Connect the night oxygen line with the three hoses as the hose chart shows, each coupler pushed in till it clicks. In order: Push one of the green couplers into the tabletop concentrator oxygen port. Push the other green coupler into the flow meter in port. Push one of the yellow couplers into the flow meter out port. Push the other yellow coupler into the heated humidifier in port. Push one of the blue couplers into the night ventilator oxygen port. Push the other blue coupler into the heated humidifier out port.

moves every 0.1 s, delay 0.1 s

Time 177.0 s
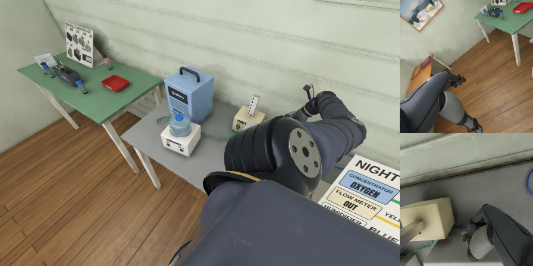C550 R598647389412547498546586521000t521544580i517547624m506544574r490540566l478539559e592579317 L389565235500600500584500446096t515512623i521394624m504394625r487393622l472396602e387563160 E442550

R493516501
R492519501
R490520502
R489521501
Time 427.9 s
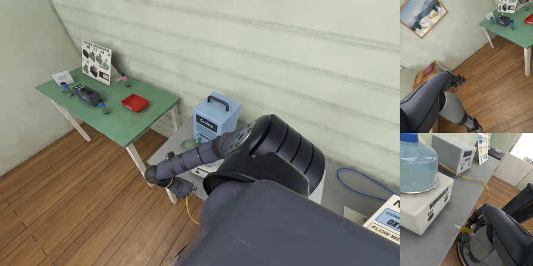C550 R485693327512596526591500458002t518534606i518557608m506545563r490543556l478542551e523614332 L389566235500600500584500446096t515512623i521394624m504394625r487393622l472396602e387563159 E442550

hold
hold
hold
hold
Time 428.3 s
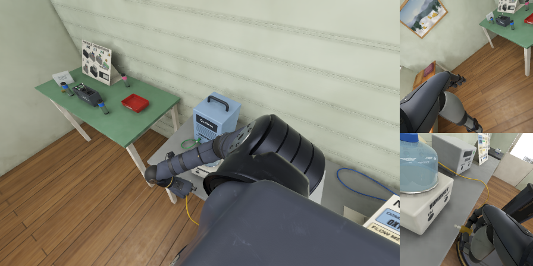C550 R485693327512596526591500458002t518534606i518557608m506545563r490543556l478542551e523614332 L389566235500600500584500446096t515512623i521394624m504394625r487393622l472396602e387563159 E442550

hold
hold
hold
hold
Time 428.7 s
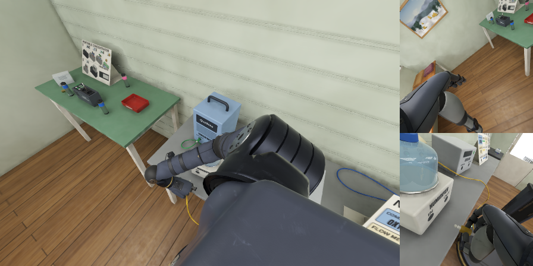C550 R485693327512596526591500458002t518534606i518557608m506545563r490543556l478542551e523614332 L389566235500600500584500446096t515512623i521394624m504394625r487393622l472396602e387563159 E442550

hold
hold
hold
hold
